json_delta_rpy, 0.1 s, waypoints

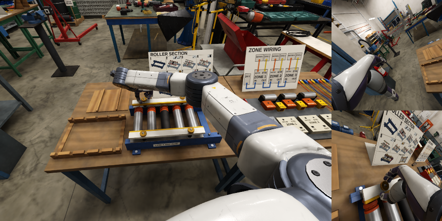R 699 -197 132, 0 -1 -100, 40 -92 0, 39, tips 15 20 125, 24 73 125, 6 74 125, -10 41 65, -21 39 59. L 441 396 484, 42 0 -91, -91 0 -42, 96, tips 15 12 123, 21 -106 124, 4 -106 125, -13 -107 122, -28 -104 102. Base. Camera 122 -36 657, 61 -31 -72, -45 -89 0

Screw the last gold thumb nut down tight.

{"right": {"position": {"x": -0.1, "y": 0.1, "z": 0.1}, "rotation": {"roll": 0.3, "pitch": -0.2, "yaw": 47.2}, "thumb": {"thumb_x": -0.3, "thumb_y": -0.3, "thumb_z": 0.2}, "index": {"index_x": -0.1, "index_y": -0.2, "index_z": 0.0}, "middle": {"middle_x": 0.0, "middle_y": 0.5, "middle_z": 0.5}, "ring": {"ring_x": 0.0, "ring_y": -1.0, "ring_z": 1.0}, "little": {"little_x": -0.1, "little_y": 0.0, "little_z": 0.6}}, "left": {"position": {"x": -0.3, "y": -0.1, "z": 0.0}, "rotation": {"roll": 0.1, "pitch": 0.2, "yaw": 0.0}}, "base": {"forward": -0.1, "left": -0.2, "turn_left": 0.0}}
